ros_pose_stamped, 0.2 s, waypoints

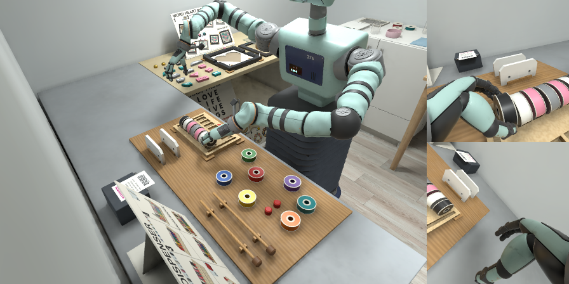R 492 -383 182, 0 0 -100, 100 0 0, 68, tips 13 -1 105, 20 80 105, 6 79 105. L 571 -41 64, 1 -63 -78, -100 -1 0, 50, tips 13 -8 104, 20 -70 105, 6 -71 105. Base. Camera 1026 655 704, -44 -65 -62, -80 59 -6
right_pose: {position: {x: 0.4918, y: -0.3828, z: 0.1821}, orientation: {x: -0.707, y: -0.707, z: 0.000, w: 0.000}}
right_gripper: {position: 0.0678}
right_thumb: {thumb_x: 0.0127, thumb_y: -0.0008, thumb_z: 0.1047}
right_index: {index_x: 0.0205, index_y: 0.0796, index_z: 0.1055}
right_middle: {middle_x: 0.0056, middle_y: 0.0794, middle_z: 0.1054}
left_pose: {position: {x: 0.5714, y: -0.0410, z: 0.0640}, orientation: {x: 0.670, y: -0.664, z: 0.235, w: 0.233}}
left_gripper: {position: 0.0503}
left_thumb: {thumb_x: 0.0126, thumb_y: -0.0076, thumb_z: 0.1042}
left_index: {index_x: 0.0201, index_y: -0.0704, index_z: 0.1051}
left_middle: {middle_x: 0.0062, middle_y: -0.0705, middle_z: 0.1052}
base: {forward: 0.0000, left: 0.0000, turn_left: 0.000}

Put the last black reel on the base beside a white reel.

right_pose: {position: {x: 0.4918, y: -0.3834, z: 0.1819}, orientation: {x: -0.707, y: -0.707, z: 0.000, w: 0.000}}
right_gripper: {position: 0.0675}
right_index: {index_x: 0.0204, index_y: 0.0798, index_z: 0.1054}
right_middle: {middle_x: 0.0056, middle_y: 0.0799, middle_z: 0.1054}
left_pose: {position: {x: 0.5723, y: -0.0439, z: 0.0613}, orientation: {x: 0.673, y: -0.667, z: 0.228, w: 0.225}}
left_gripper: {position: 0.0358}
left_thumb: {thumb_x: 0.0131, thumb_y: -0.0220, thumb_z: 0.1027}
left_index: {index_x: 0.0200, index_y: -0.0644, index_z: 0.1054}
left_middle: {middle_x: 0.0057, middle_y: -0.0634, middle_z: 0.1041}
